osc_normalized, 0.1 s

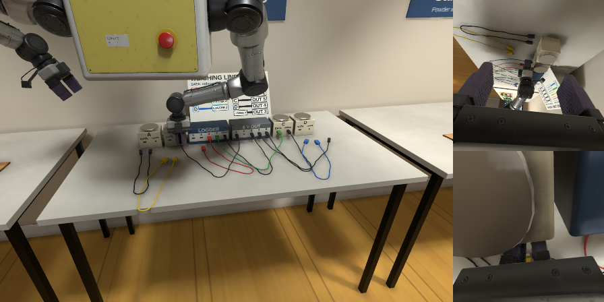R 319 23 780, -1 0 -100, 18 -98 0, 12. L 222 384 1029, 8 -46 -88, 99 17 0, 94. Base. Camera -706 -210 1270, 88 3 -47, 2 -100 -2

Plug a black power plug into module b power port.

[0.011, 0.003, -0.002, 0.000, 0.000, 0.000, 1.00, 0.000, 0.000, 0.000, 0.000, 0.000, 0.000, -1.00, 0.000, 0.000, 0.000]
